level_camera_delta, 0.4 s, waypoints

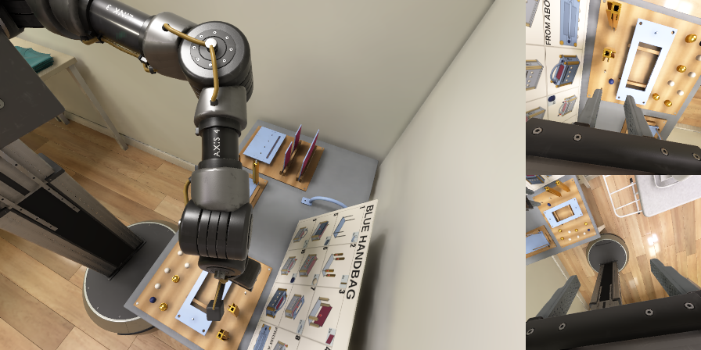R -399 218 4, 0 100 0, -53 0 -85, 110. L -51 587 126, 0 100 0, -91 0 42, 36. Camera 735, 2 82 57, 100 -2 0

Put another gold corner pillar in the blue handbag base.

R500500500 L493505440500500499500
